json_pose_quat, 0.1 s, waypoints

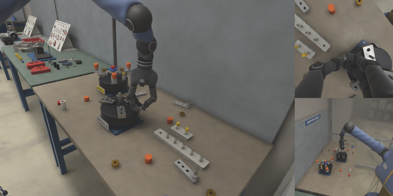R 502 -716 129, -2 3 -100, -25 97 3, 0, tips 0 -9 176, 15 15 178, -15 8 177. Base. Camera -124 -973 540, 82 30 -48, 37 -93 5
{"arm": {"position": [0.502, -0.716, 0.129], "rotation": [0.009, 0.125, -0.992, -0.015], "gripper": 0.000, "thumb": [0.000, -0.009, 0.176], "index": [0.015, 0.015, 0.178], "middle": [-0.015, 0.008, 0.177]}, "base": [0.000, 0.000, 0.000]}

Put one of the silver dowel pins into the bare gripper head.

{"arm": {"position": [0.500, -0.667, 0.150], "rotation": [0.018, 0.169, -0.985, -0.026], "gripper": 0.001, "thumb": [0.000, -0.007, 0.175], "index": [0.015, 0.010, 0.176], "middle": [-0.015, 0.007, 0.176]}}
